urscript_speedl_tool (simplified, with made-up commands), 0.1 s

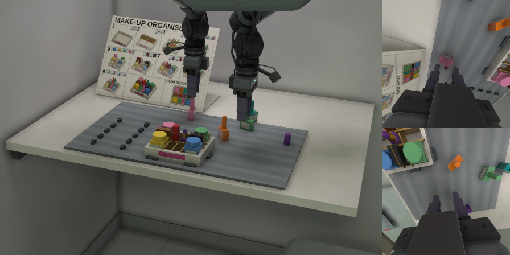R 172 649 1591, 0 100 0, 33 0 94, 34. L 25 658 1802, 0 100 -1, -24 -1 -97, 32. Base. Camera 767, 1 40 92, 100 -3 0

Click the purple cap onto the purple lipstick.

right: speedl(in_tool([-0.171, 0.092, 0.009, 0.00, 0.00, 0.00]), a=5)
right: rq_move(162)
left: speedl(in_tool([0.000, 0.000, 0.000, 0.00, 0.00, 0.00]), a=5)
left: rq_move(168)
set_base([0.000, 0.000, 0.00])
